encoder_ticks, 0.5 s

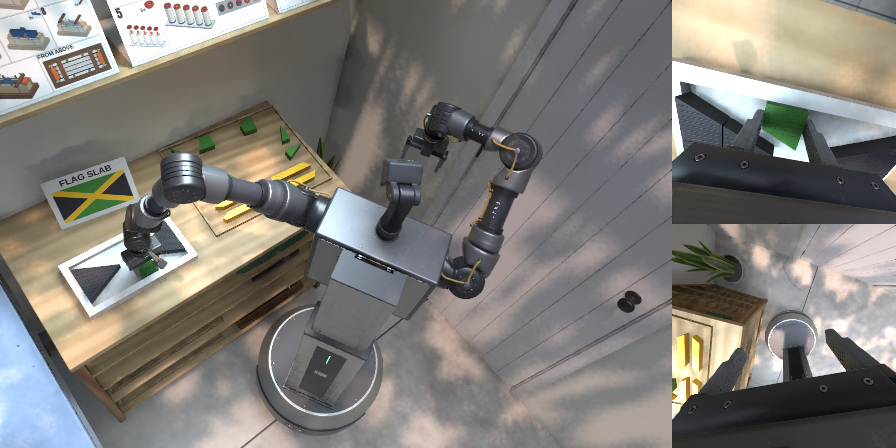R joints 139 3 -113 99 -61 45 -172, 456 -25 274, 0 0 -100, 0 -100 0, 110. L joints 38 143 -134 107 -8 21 115, -184 639 45, 0 0 -100, -88 48 0, 54. Torso joints 681. Base. Camera -751 62 1574, 54 5 -84, 35 -92 17
3627,2077,762,3170,1348,2562,87,110,2484,3672,528,3271,1963,2291,3354,54,681,0,0,2048

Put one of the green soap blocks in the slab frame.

3627,2078,763,3172,1348,2561,88,110,2488,3675,523,3268,1964,2292,3350,69,681,0,0,2048
